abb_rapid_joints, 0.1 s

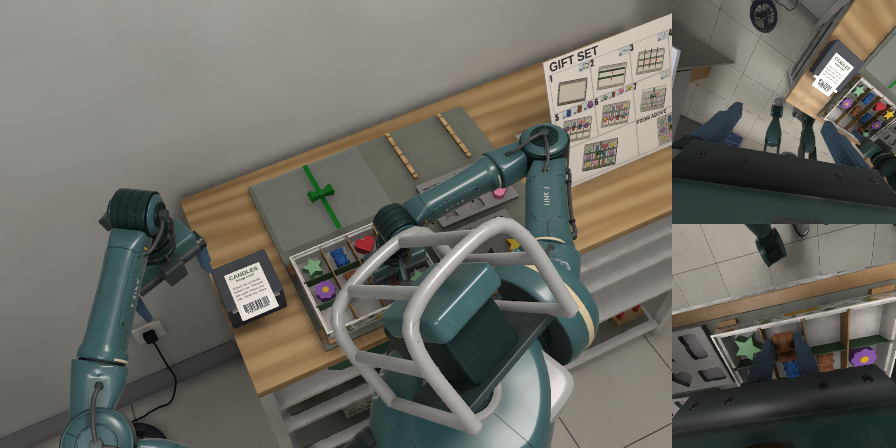R joints 87 58 -97 131 -97 84 -87, 335 -199 926, 0 0 -100, 33 94 0, 28. L joints 116 32 -88 83 -70 108 -126, 477 158 1189, 0 0 -100, 0 -100 0, 110. Torso joints 404. Base. Camera -156 323 2147, 46 -36 -81, -69 -72 -7
T_ROB_R: MoveAbsJ [87.2,57.6,-96.8,130.8,-97.1,84.1,-87.1], vmax, fine, tool0;
T_ROB_R: g_MoveTo 27.7;
T_ROB_L: MoveAbsJ [115.9,32.1,-88.2,82.5,-69.5,107.8,-125.9], vmax, fine, tool0;
T_ROB_L: g_MoveTo 110.0;
Set_torso [403.6];
Set_base [0.0,0.0,0.0];

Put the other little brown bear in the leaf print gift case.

T_ROB_R: MoveAbsJ [85.3,57.1,-98.7,130.2,-100.1,82.1,-87.6], vmax, fine, tool0;
T_ROB_R: g_MoveTo 17.9;
T_ROB_L: MoveAbsJ [115.8,32.2,-88.2,82.7,-69.6,107.7,-125.8], vmax, fine, tool0;
